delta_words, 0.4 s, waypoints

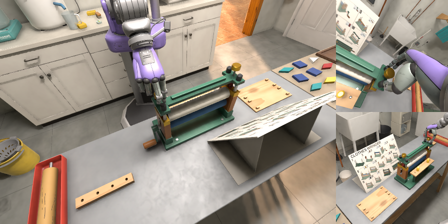R -53 317 349, -1 100 0, 32 1 -95, 47, tips 15 17 122, 23 78 123, 7 79 123, -9 31 78, -18 32 70. Base. Camera 586, -6 76 65, 100 7 0

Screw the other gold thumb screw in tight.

R right 0 ccw 32 tipright 1 open 1t500500500i501500500r500500499l500500500 B500500500
